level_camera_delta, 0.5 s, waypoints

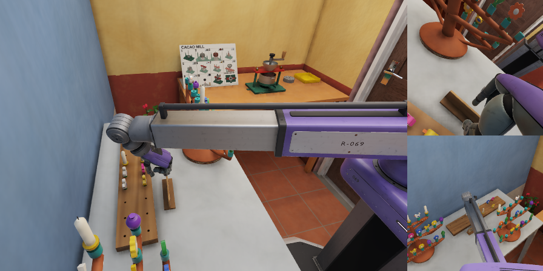R -134 564 530, -12 99 -3, 96 13 27, 13, tips 15 25 122, 15 70 123, 6 36 87, -9 31 78, -18 32 70. Base. Camera 1468, 2 60 80, 100 -4 0

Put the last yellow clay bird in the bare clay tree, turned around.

R497502502500500500499t500500500i500500500m500499500r500500500l500500500 B556479500
